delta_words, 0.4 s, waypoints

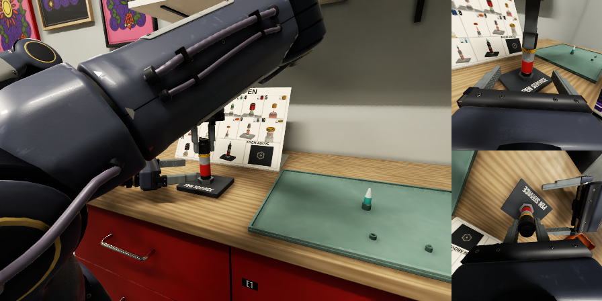R -65 170 605, 0 100 0, -94 0 -35, 32. L -115 225 584, 92 9 39, 39 0 -92, 110. Base. Camera 288, -1 29 96, 100 3 0

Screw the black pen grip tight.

R down 1 near 1 cw 39 close 32 L right 0 tipaway 0 B500500500
